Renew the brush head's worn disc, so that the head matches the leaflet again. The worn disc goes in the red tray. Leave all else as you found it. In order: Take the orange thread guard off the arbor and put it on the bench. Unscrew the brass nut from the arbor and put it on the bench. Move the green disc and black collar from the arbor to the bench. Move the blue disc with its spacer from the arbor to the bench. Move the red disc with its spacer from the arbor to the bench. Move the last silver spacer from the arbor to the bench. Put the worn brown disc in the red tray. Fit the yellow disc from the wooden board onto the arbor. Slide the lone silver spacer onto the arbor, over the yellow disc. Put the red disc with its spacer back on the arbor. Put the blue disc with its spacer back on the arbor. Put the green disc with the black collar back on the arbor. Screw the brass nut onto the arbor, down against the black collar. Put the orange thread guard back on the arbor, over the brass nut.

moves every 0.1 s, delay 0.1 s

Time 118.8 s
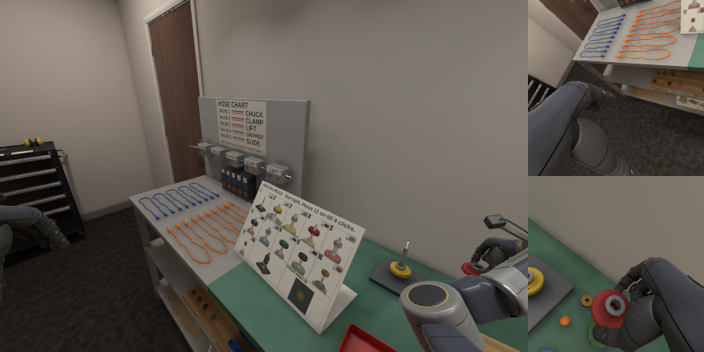C522 R641607366479597514553500585033t515514624i515579625m506545563r490543556l478542551e573586317 L406563321500600500509500400096t515512623i521394624m504394625r487393622l472396602e376573262

R463481528500499500500
R463482528
R463485528500499500500
R465489527
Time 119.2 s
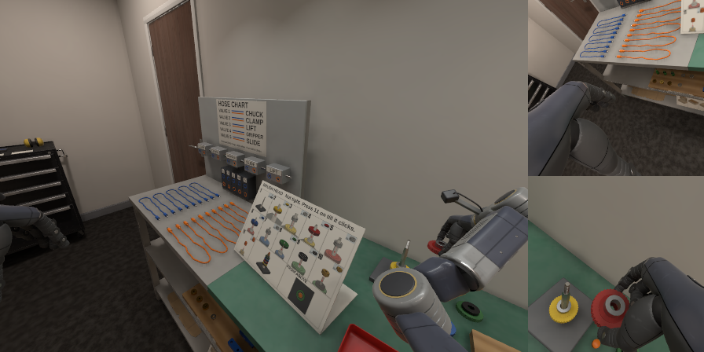C522 R623598381478597513552500585033t515514624i515579625m506545563r490543556l478542551e560582320 L406563321500600500509500400096t515512623i521394624m504394625r487393622l472396602e376573262

R474498520500499500500
R484504512
R493505505
R499502500
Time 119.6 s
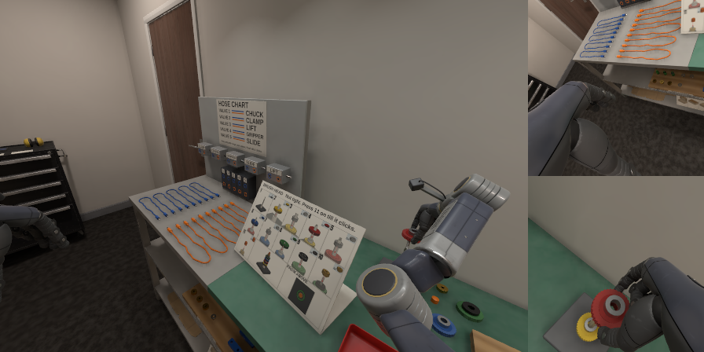C522 R612598389478597513551500586033t515514624i515579625m506545563r490543556l478542551e556583320 L406563321500600500509500400096t515512623i521394624m504394625r487393622l472396602e376573262

hold
hold
R500504499500501500500
R500509499500502500500
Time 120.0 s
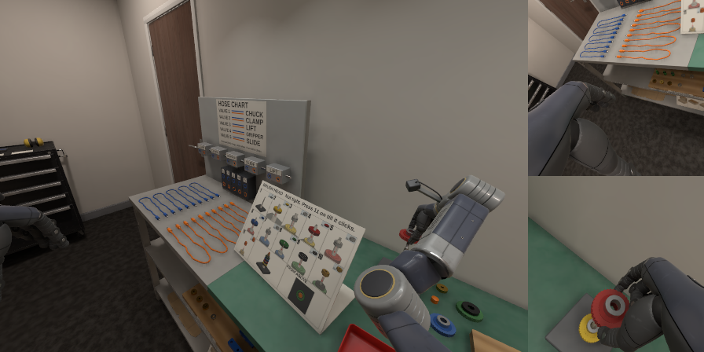C522 R612598389478597513551500586033t515514624i515579625m506545563r490543556l478542551e555583320 L406563321500600500509500400096t515512623i521394624m504394625r487393622l472396602e376573262

R500514499500502500500
R500517499t500524495i503476495
R500518498
R501517498e496508498
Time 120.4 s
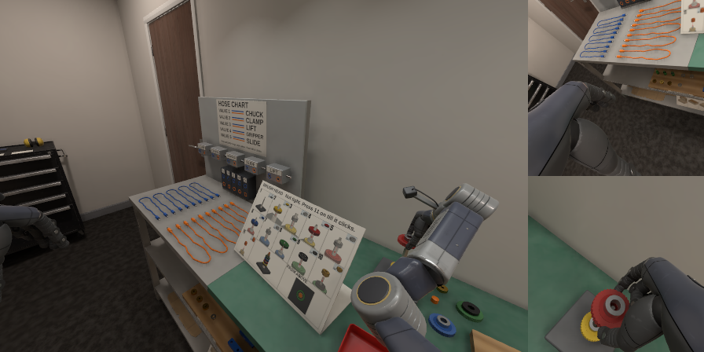C522 R612605389478597513553500585033t514514624i515579625m506545563r490543556l478542551e554588319 L406563321500600500509500400096t515512623i521394624m504394625r487393622l472396602e376573262

R501519499e496507498
R500523499
R500529499
R500531499
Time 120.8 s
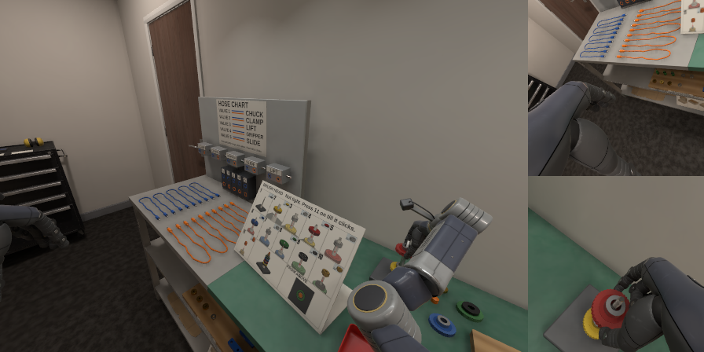C522 R612613389478597513553500585033t513514624i515579625m506545563r490543556l478542551e553591318 L406563321500600500509500400096t515512623i521394624m504394625r487393622l472396602e376573262

R500525499
R500516499t502518497i502482497
R500508498t501506500i501494500
Rt500499500i500501500
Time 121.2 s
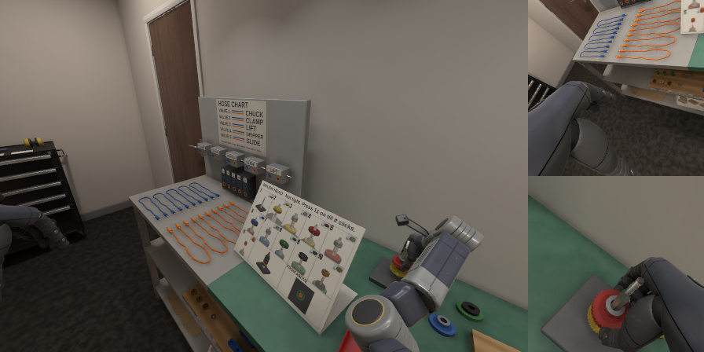C522 R612624389478597513553500585033t513514624i515579625m506545563r490543556l478542551e552597316 L406563321500600500509500400096t515512623i521394624m504394625r487393622l472396602e376573262

Rt500498500i500502500
Rt500497500i500503500
Rt500496500i500503500
Rt501494500i500506500m500499505r500498504l501498503
Ri499504500m500499506l500499503
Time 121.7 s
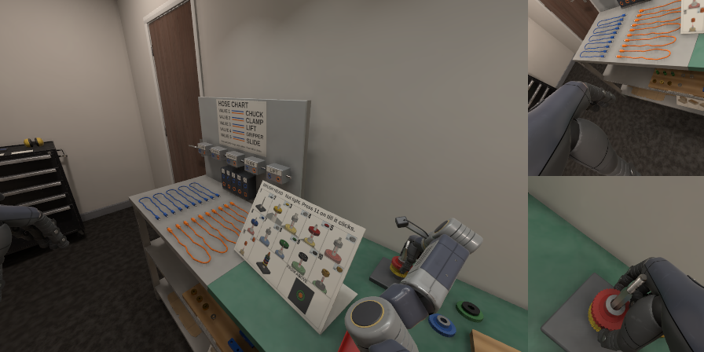C522 R612625389478597513553500585040t513510624i516584626m506545563r490543556l478542551e552597316 L406563321500600500509500400096t515512623i521394624m504394625r487393622l472396602e376573262

Rm500500506r500498507l501498506
Rt501499500m500500506r500500504l500499503
Rt501500500m500500505r500500502l501498503
Rr500500502l501499503
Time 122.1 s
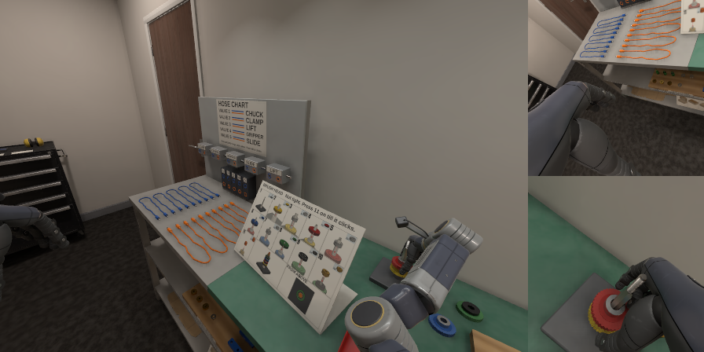C522 R612625389478597513553500585045t515506624i515587626m506544571r490541562l478540556e552597316 L406563321500600500509500400096t515512623i521394624m504394625r487393622l472396602e376573262

Rm500500502
Rr500500502
Rr500500502
R500497499l500500501
R500488499r500499501
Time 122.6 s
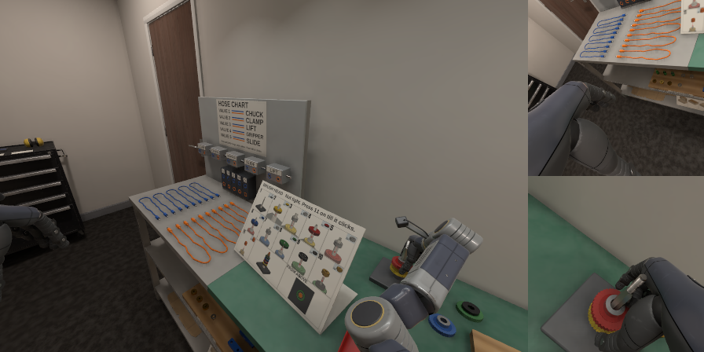C522 R612625389478597513553500585045t515506624i515587626m506544574r490541565l479539559e552597316 L406563321500600500509500400096t515512623i521394624m504394625r487393622l472396602e376573262

R501479498t500498500i500502500
R502477492500499500500
R504481484500498500500
R507491472501496500500e501500500
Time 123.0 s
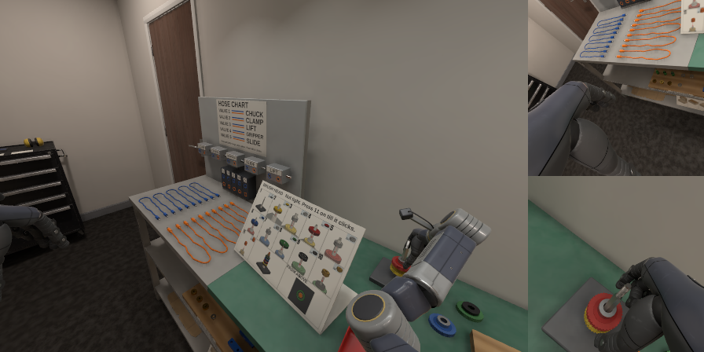C522 R613617387478597513552500585047t515505624i515589626m506544574r490540566l479539560e552595317 L406563321500600500509500400096t515512623i521394624m504394625r487393622l472396602e376573262

R510500462500494500500e502506498
R510506456500493501500e505510496
R511508454500493501500e508511495
R512508454500493500500e510510495
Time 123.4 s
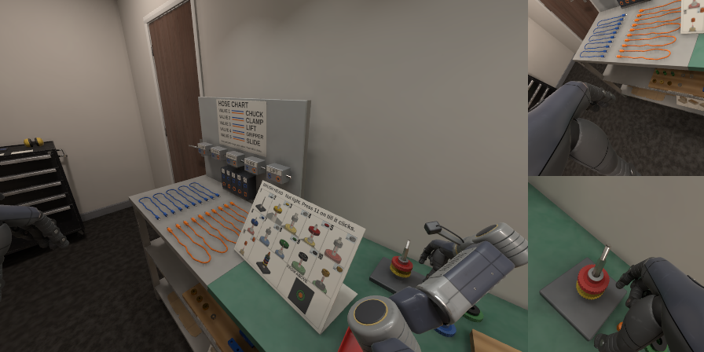C522 R617617370477597512545499589047t515504624i515589626m506544574r490540566l479539560e553597316 L406563321500600500509500400096t515512623i521394624m504394625r487393622l472396602e376573262

R511510457499493500500
R508516467499495501500
R505522478500497501500
R503524488500498500500
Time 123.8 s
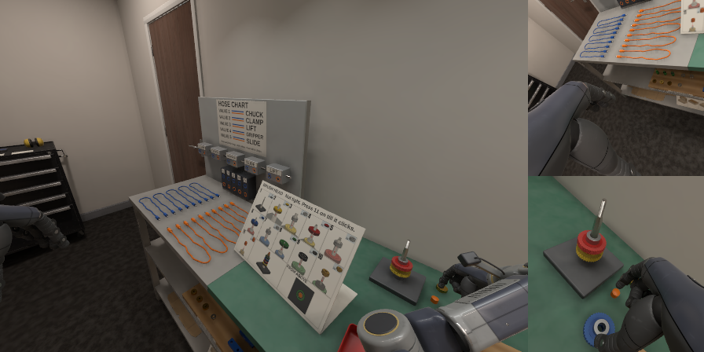C522 R621625353476597510537500593047t515504624i515589626m506544574r490540566l479539560e557604313 L406563321500600500509500400096t515512623i521394624m504394625r487393622l472396602e376573262

R501522496
R500513499
R500504499
hold
